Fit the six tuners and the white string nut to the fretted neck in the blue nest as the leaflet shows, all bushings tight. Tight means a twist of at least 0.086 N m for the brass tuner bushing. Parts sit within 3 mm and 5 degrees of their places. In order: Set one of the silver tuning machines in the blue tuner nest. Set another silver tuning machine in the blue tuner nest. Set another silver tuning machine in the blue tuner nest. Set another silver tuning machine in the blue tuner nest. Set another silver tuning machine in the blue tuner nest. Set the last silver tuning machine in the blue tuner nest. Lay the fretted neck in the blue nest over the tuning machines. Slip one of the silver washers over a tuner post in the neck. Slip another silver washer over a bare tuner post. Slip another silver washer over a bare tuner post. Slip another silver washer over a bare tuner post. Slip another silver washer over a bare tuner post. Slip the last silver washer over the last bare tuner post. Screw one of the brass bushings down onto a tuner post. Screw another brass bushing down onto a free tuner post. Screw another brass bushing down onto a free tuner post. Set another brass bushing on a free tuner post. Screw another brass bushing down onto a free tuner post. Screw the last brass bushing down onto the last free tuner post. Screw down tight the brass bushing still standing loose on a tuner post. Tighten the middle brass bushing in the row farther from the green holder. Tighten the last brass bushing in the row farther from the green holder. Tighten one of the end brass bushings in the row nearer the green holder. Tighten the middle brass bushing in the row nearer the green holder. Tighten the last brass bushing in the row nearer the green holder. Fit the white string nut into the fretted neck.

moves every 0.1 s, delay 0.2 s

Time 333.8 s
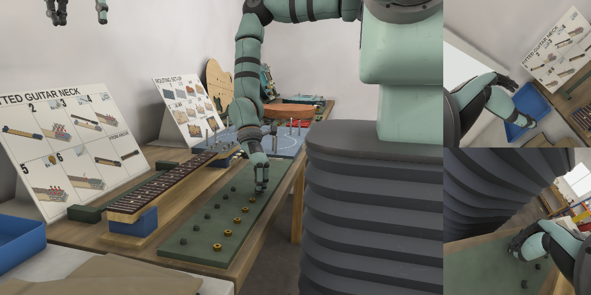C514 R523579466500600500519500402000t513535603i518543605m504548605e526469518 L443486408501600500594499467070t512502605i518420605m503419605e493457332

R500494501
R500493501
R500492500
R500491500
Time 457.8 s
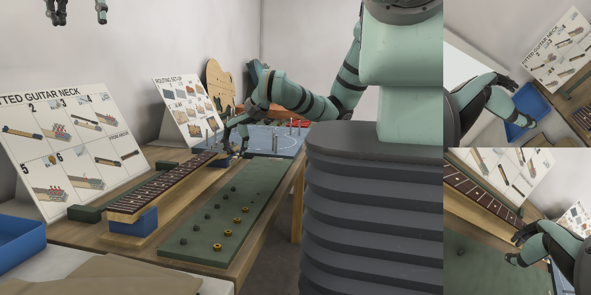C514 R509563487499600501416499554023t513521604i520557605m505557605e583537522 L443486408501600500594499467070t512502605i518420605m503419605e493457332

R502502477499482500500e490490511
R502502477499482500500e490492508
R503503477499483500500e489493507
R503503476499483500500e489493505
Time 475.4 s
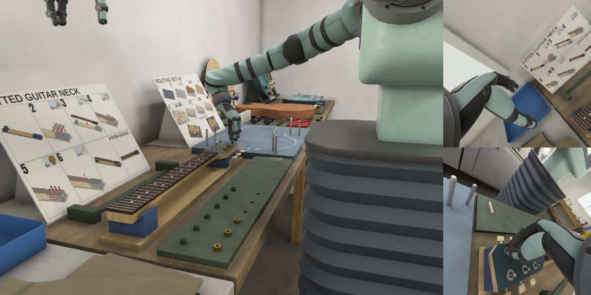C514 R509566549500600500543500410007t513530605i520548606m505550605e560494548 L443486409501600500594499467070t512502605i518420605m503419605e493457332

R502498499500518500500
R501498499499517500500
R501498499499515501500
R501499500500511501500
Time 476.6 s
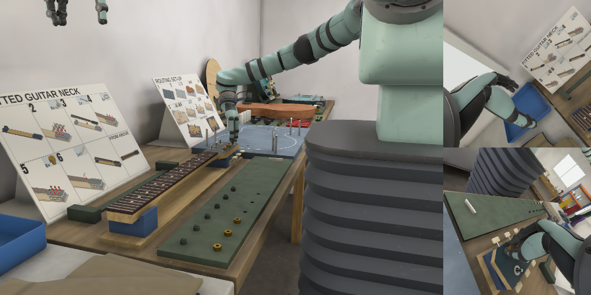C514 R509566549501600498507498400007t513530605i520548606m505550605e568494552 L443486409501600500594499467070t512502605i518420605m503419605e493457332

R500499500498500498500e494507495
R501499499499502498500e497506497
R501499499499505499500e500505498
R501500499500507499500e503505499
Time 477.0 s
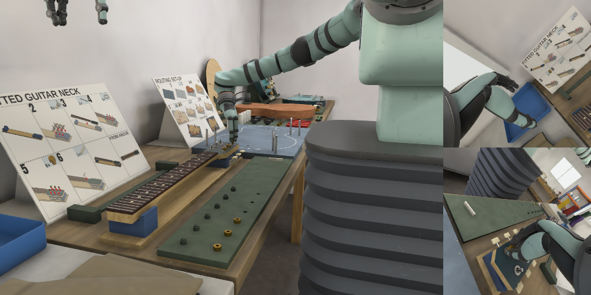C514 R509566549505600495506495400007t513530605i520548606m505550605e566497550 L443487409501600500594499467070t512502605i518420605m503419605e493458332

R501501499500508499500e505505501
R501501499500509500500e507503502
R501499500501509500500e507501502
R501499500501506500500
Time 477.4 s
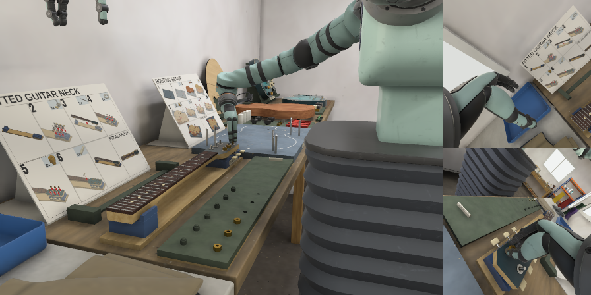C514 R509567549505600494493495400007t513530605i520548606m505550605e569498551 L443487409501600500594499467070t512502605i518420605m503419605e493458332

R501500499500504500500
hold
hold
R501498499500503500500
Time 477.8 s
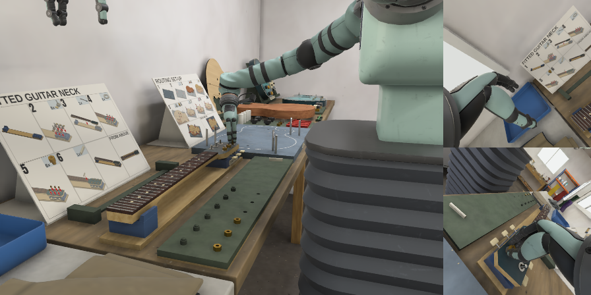C514 R509567549505600495486495401007t513530605i520548606m505550605e571498551 L443486409501600500594499467070t512502605i518420605m503419605e493457332

R501499499500506500500
R501500499501510500500
R501500499501514500500
R501500500501516500500
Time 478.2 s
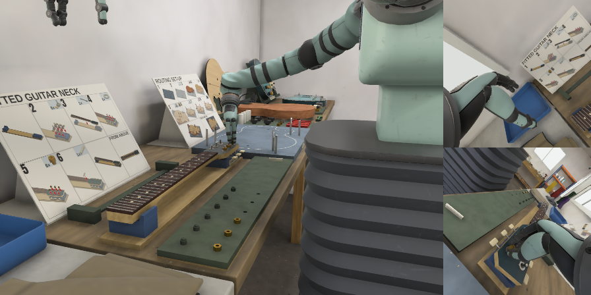C514 R509567549505600495477496403007t513530605i520548606m505550605e573498552 L443486409501600500594499467070t512502605i518420605m503419605e493457332

R501500499501516500500
R501501499502516501500t500510497
R501501499502516502500t501511496i499496498
R502501498502516502500
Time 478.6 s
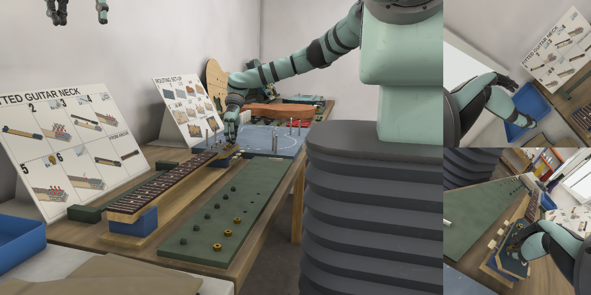C514 R509568549503600496454498411006t513530605i520548606m505550605e581497555 L443486409501600500594499467070t512502605i518420605m503419605e493457332

R501501498502515502500
R501501499501512502500
R501499499501508501500
Rt500508498i500498500m500496499
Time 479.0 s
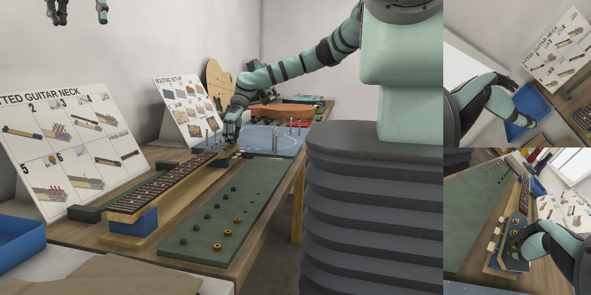C514 R509568549500600499436499423006t513530605i520547605m505550605e588496556 L443486409501600500594499467070t512502605i518420605m503419605e493457332

hold
hold
R500499499
R500499499500501501500t501507498
R501499499500504501500t500502500i500499500m500499500
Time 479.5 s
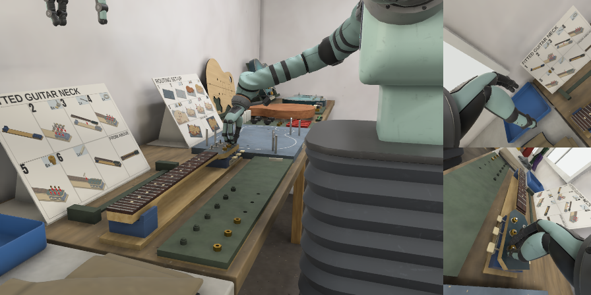C514 R509568549500600499434500425007t513530605i520547605m506550606e589496557 L443486409501600500594499467070t512502605i518420605m503419605e493457332

R501500499500508500500t500501500i499500500m500501500e502495502
R500501499500513500500t500501500i499500500m500500499
R501500499500517500500i500500499m500499500
R501500499500520500500i501500500m500499500
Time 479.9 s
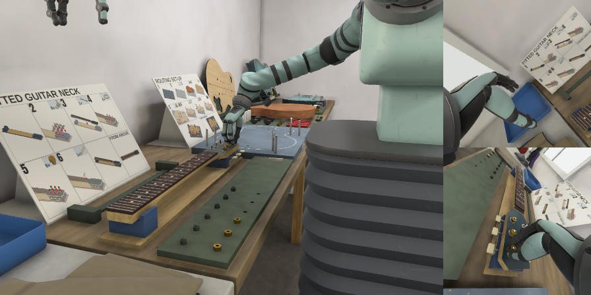C514 R508569549500600499427499432008t512528605i520548606m506551606e590494557 L443486409501600500594499467070t512502605i518420605m503419605e493457332

R501500500500524499500
R501500500500528499500
R501499499500530500500t501502499e503487503
R501499497500532500500i499500500m500499500e511506499
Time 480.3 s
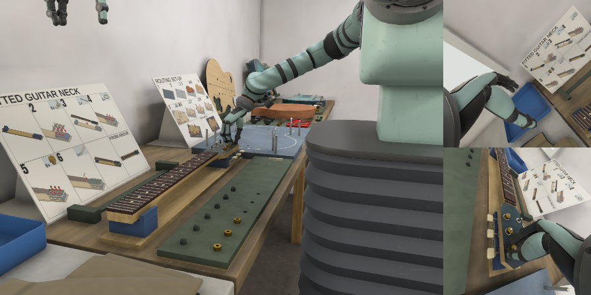C514 R508569549501600499408500461008t512528605i521548606m506550606e593488559 L443486409501600500594499467070t512502605i518420605m503419605e493457332

R501500497500537500500e517528493
R501499500500542501500t500501500e515536489
R501499502501544501500
R501499502501545500500
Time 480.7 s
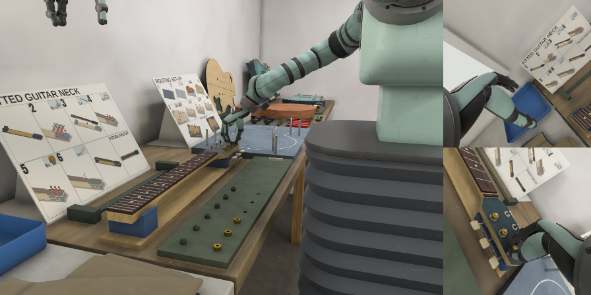C514 R508569548501600499401501512008t513529605i520548606m506550606e599496557 L443486409501600500594499467070t512502605i518420605m503419605e493457332

R501499501501546500500m500498500
R500499500501546500500
R501499500501546499500
R502499500501546499500
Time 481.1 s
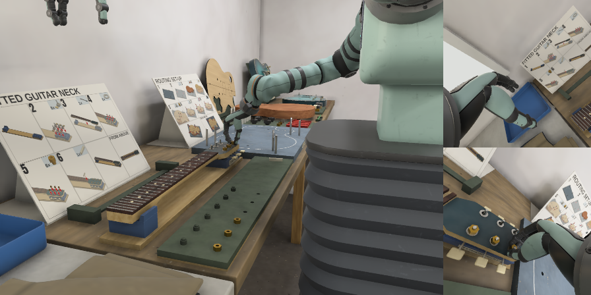C514 R508569549499600499431500573007t512529605i520548606m506549606e595511550 L443486409501600500594499467070t512502605i518420605m503419605e493457332

R502499499501545499500m500499499e468533470
R501499499501543498500e467530467
R501499499501536498500e471528464
R501499498501526499500e478525464
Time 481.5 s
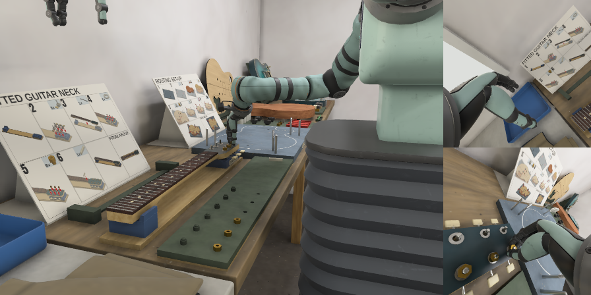C514 R509569550498600499494500600007t512529605i520549606m506549606e583525537 L443486409501600500594499467070t512502605i518420605m503419605e493457332

R502500498500513499500e487515476
R503500499500504498500t501502499i500499499
Rm499497498
Ri500498499m499496498
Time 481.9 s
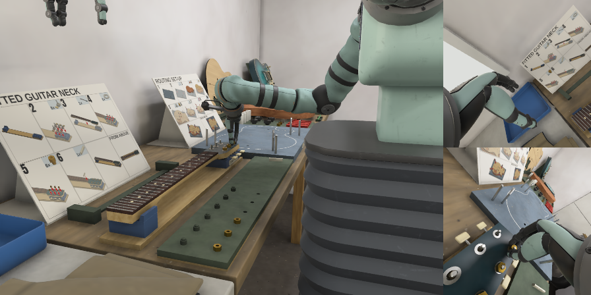C514 R508569550498600500526500597008t512529605i520549606m506550606e577532527 L443486408501600500594499467070t512502605i518420605m503419605e493457332

Rt501498500i500502500m499501499
Rt500493499i500508499m500507499
Rt500492499i500509499m500508499
Rt500494500i499507500m500506500
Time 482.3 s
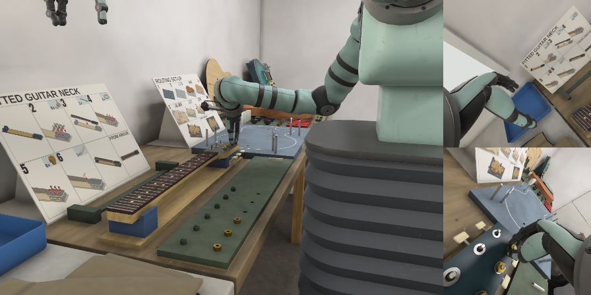C514 R509569550499600500526500597009t513528605i521550605m505550605e577532527 L443486408501600500594499467070t512502605i518420605m503419605e493457332

Rt500498501i499502501m500502501
hold
R501499500500497500500t500501500
R501499500500487500500i500499500
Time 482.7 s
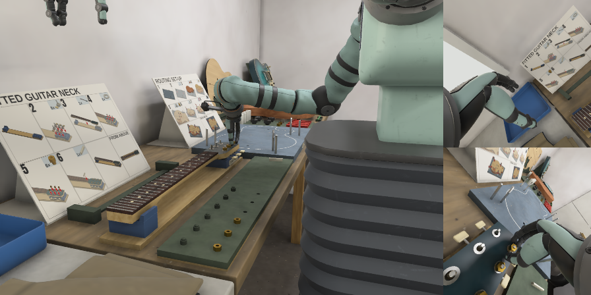C514 R509569549500600500526500597023t513522605i520557605m505557605e577532527 L443486408501600500594499467070t512502605i518420605m503419605e493457332

R501498500500475500500
R501498500500462501500
R501499500499453501500
R502499500499450500500
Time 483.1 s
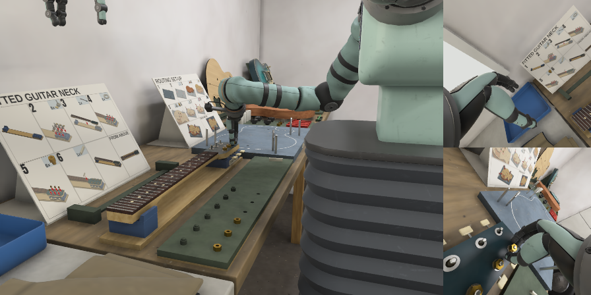C514 R508569549500600501498499600021t513523604i520556605m505556605e585525538 L443486408501600500594499467070t512502605i518420605m503419605e493457332

R502498500499449500500e528459532
R501498499499449500500e523458527
R501499499499449500500e517460521
R501499499498449500500
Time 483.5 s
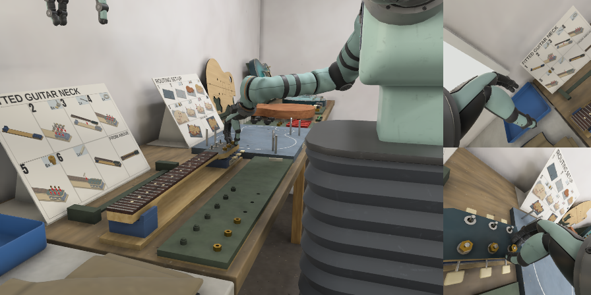C514 R508569549500600501430500571021t513523604i520556605m505556605e597508552 L443486409501600500594499467070t512502605i518420605m503419605e493458332

R501499499498451501500
R501499500499457501500i501500500e488463512
R501499501499463501500
R501499502500465500500
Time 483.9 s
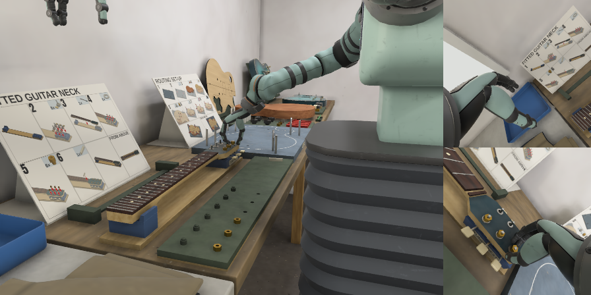C514 R508569548500600500400500504021t513523604i519556605m505556605e597491558 L443486409501600500594499467070t512502605i518420605m503419605e493458332

R500498502500460500500
R500498500499455500500
R501498498499452501500
R500498498499450501500
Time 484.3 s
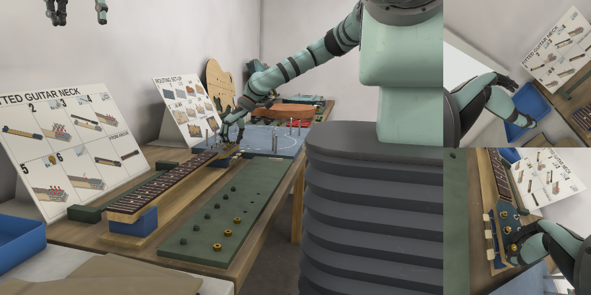C514 R509569549501600500415501447021t513523604i520556605m505556605e591493558 L443486409501600500594499467070t512502605i518420605m503419605e493458332

R500498498499450500500
R500498498500450499500
R500498498501449499500
R500498499501451499500
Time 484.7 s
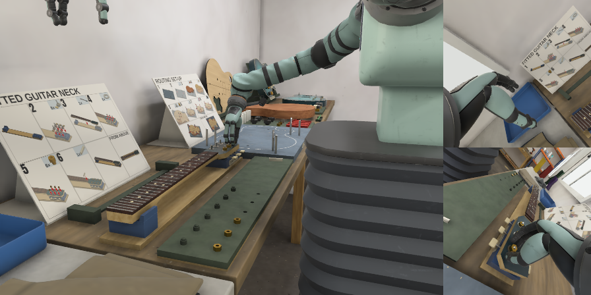C514 R509569549499600499474499403021t513523604i520556605m505556605e575499553 L443486409501600500594499467070t512502605i518420605m503419605e493458332

R500498499501459499500
R501498498501469500500
R501498499501483500500
hold
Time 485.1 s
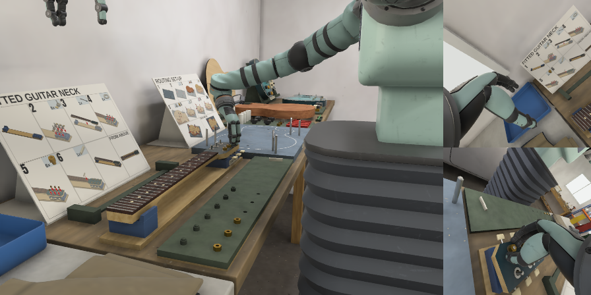C514 R509569549500600499540499408021t513523604i520556605m505556605e560500546 L443486409501600500594499467070t512502605i518420605m503419605e493457332

hold
Rt500502500i500497500m500497500
Rt500504500i500495500m500495500
Rt500504500
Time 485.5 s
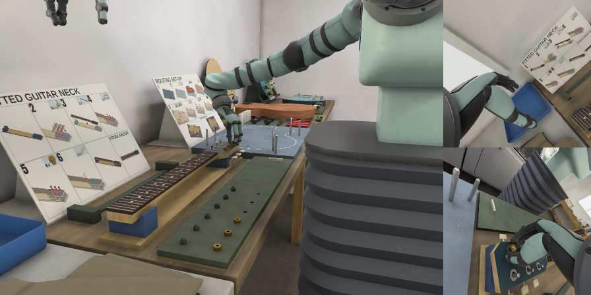C514 R509569549500600500548500413021t513523604i520556605m505556605e559500546 L443486409501600500594499467070t512502605i518420605m503419605e493457332

Rt500504500i500495500m500495500
Rt500504500i500496500m500495500
Rt500501500i500498500m500499500
Rt500503499i499499499m500499499
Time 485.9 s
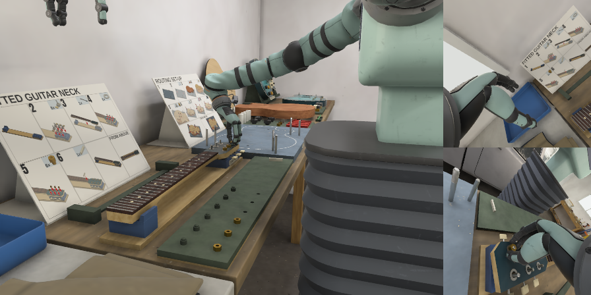C514 R509569549500600500548500412011t513526605i521550605m505550605e559500546 L443486409501600500594499467070t512502605i518420605m503419605e493458332

Rt500507497i499497498m500498498
Rt501509497
Ri499496499m500497499
Rt501508498
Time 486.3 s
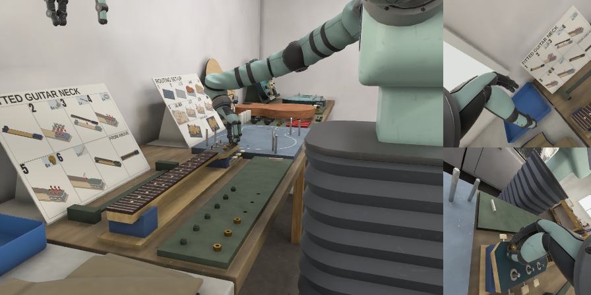C514 R509569549500600500548500412008t513528604i520549605m505548604e559500546 L443486409501600500594499467070t512502605i518420605m503419605e493458332

hold
hold
R501498499500511500500
R501498499500525500500
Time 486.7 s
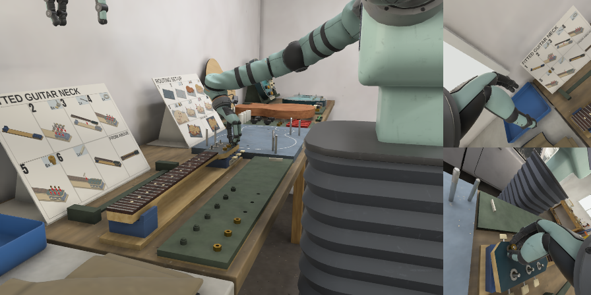C514 R509569549500600500548500412008t513528604i520549605m505548605e559500546 L443486409501600500594499467070t512502605i518420605m503419605e493457332

R502498499500537500500e527498514
R502498499500545500500e537496517
R502498499499549501500e543497516
R501498499499551501500e545496514
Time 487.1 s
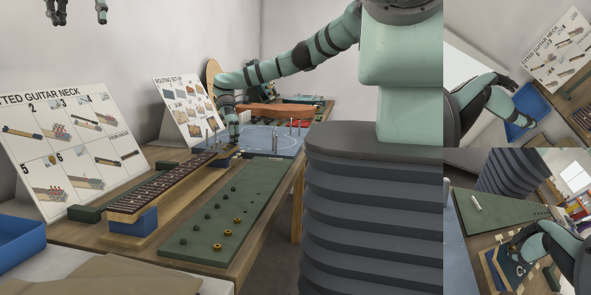C514 R509569549501600500498500400008t512528604i520548605m505548605e571499551 L443486409501600500594499467070t512502605i518420605m503419605e493457332

R501498499500550501500e542491511
R501498499500550501500e537487510
R501498499500548501500e527482508
R501499499500545501500
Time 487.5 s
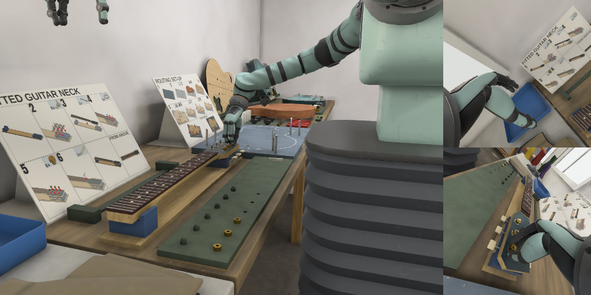C514 R509569549501600500428501430008t512528604i520548605m505549605e589495557 L443486409501600500594499467070t512502605i518420605m503419605e493457332

R501498499500541501500t502508498i500498499m500495498
R501499497499535501500e508497501
R500499496499533501500e516521495
R501499498500539500500e517536490
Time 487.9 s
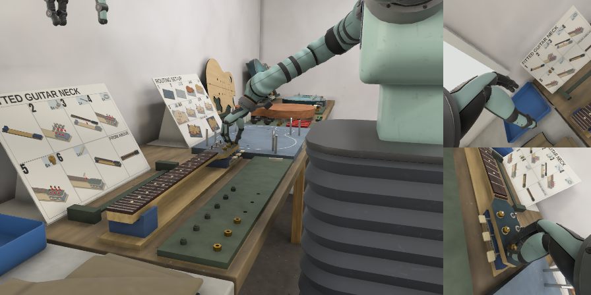C514 R508569549501600499401500485007t512529604i520548604m505549605e595488559 L443486409501600500594499467070t512502605i518420605m503419605e493457332

R501498500501546500500t501507498i499498500
R501498501501550501500m500496498
R501498500502551501500i499498500m500495498
R500498500502551500500i500497499
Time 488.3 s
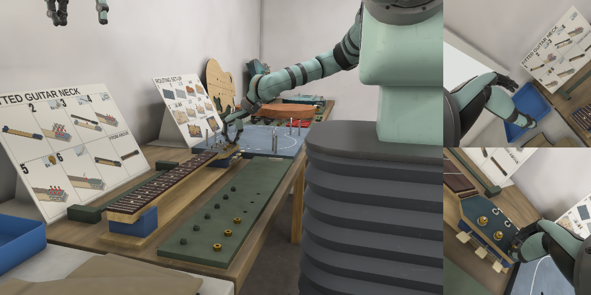C514 R508569549500600498413501550002t514533603i519546604m505549605e599503554 L443486409501600500594499467070t512502605i518420605m503419605e493457332

R500499500501551499500
R501499500501551499500t500505498
R502498499501550499500t500506498
R501498499501543499500e466530462
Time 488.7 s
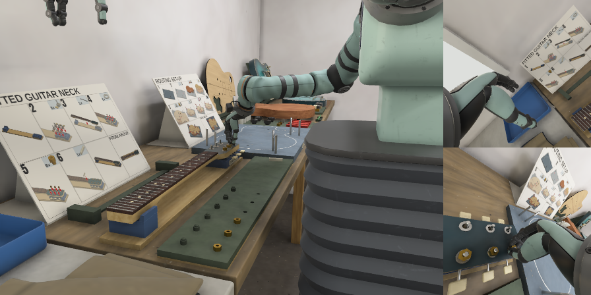C514 R508569550498600499474501596002t513532603i520546604m506548605e589521542 L443486409501600500594499467070t512502605i518420605m503419605e493457332

R501499498501533499500e470526460
R502499498501520498500e480520467
R502499499501508498500t501506498
hold
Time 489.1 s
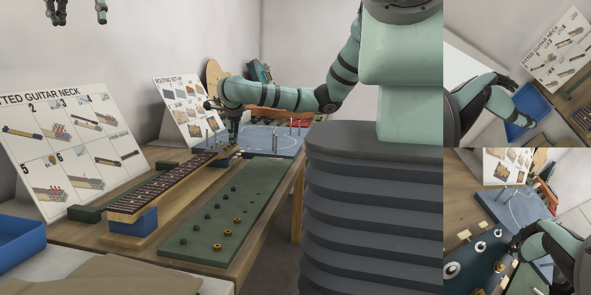C514 R509569549499600499525501597000t513533603i520545604m506547605e578532527 L443487408501600500594499467070t512502605i518420605m503419605e493457332

Rt501504499
Rt501502499i499499500m500499500
R502499499
Ri500499500
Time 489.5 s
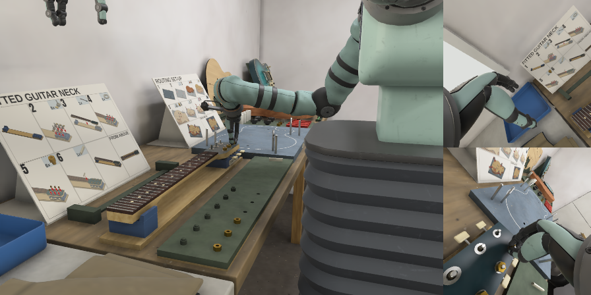C514 R509569549500600500525500597001t513533603i520545604m506547605e577533526 L443486408501600500594499467070t512502605i518420605m503419605e493457332

Rt500501500i500499500m500499500
Rt500499500i500500499m500500499
Rt500498500i500501499m500501499
Rt500498500i500502499m500502499
Rt500497500i500503500m500503500
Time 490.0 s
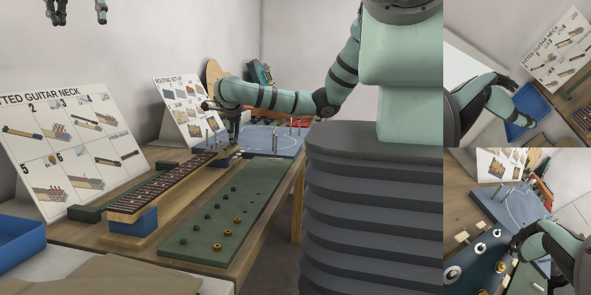C514 R509569549500600500525500597002t514532603i520546604m506548605e577533526 L443486408501600500594499467070t512502605i518420605m503419605e493457332

Rt500494501i500507501m500507501
Rt499493501i500509501
Ri500509501
Rt499496500i500504500m500502500
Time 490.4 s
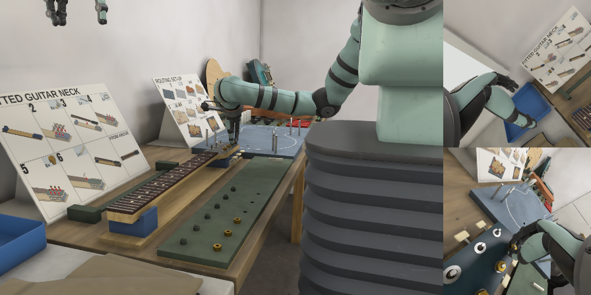C514 R509569549500600500525500597011t513528603i520552605m506553605e577533525 L443486408501600500594499467070t512502605i518420605m503419605e493457332

R501498500500497500500t500497500i500500501
R500498500500486501500i500498500
R500499501500473501500i500499500
R502499501500461500500
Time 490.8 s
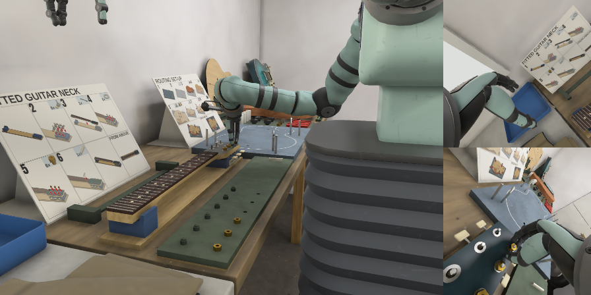C514 R509569549500600500521500598021t513523604i520557605m506556605e579531529 L443486408501600500594499467070t512502605i518420605m503419605e493457332

R502499500500453500500
R502499500499450500500
R502498500499449500500e529457533
R501498500499449501500
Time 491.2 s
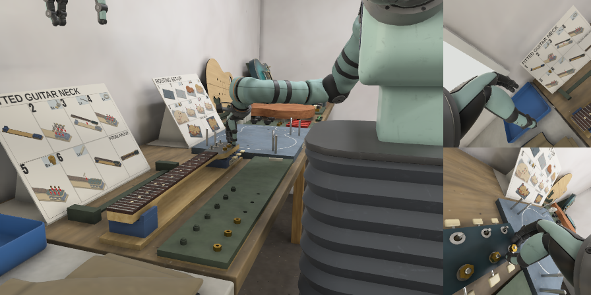C514 R508569549500600501460499592021t513522604i520556605m506556605e593518545 L443486409501600500594499467070t512502605i518420605m503419605e493457332

R501498499499449501500
R501499499499449500500
R501499499498451500500
R501499500498457501500e486461513
